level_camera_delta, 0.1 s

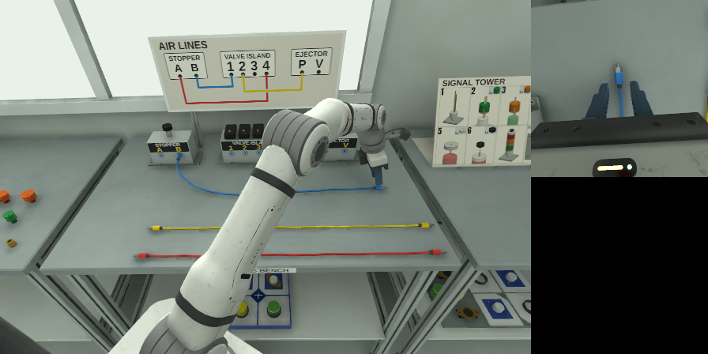R 334 595 697, 29 96 0, -1 0 -100, 30. Base. Camera 648, -2 64 77, 100 4 0

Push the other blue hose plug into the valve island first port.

R511508498500503500500 B500500500
